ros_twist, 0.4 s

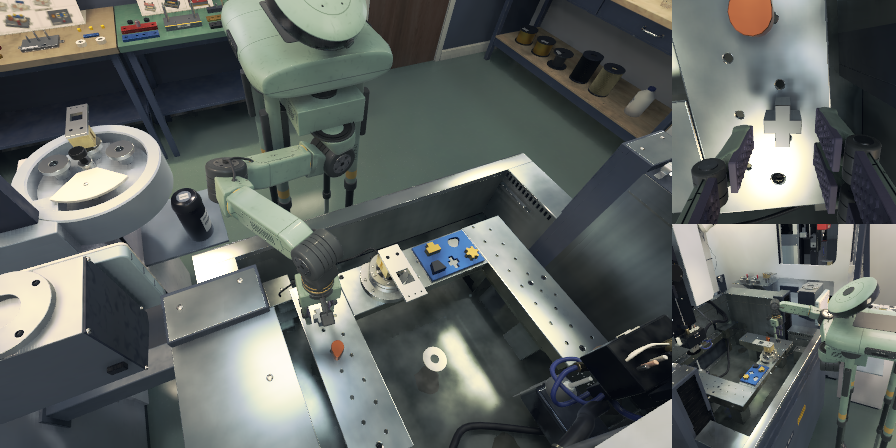R 673 -216 60, 0 0 -100, -12 -99 0, 43. Base. Camera 965 -320 814, -54 25 -80, 39 92 3

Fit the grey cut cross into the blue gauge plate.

twist: {linear: {x: -0.002, y: -0.002, z: -0.016}, angular: {x: 0.01, y: 0.00, z: -0.02}}
gripper: {position: 0.043}
cmd_vel: {linear: {x: 0.000, y: 0.000}, angular: {z: 0.000}}
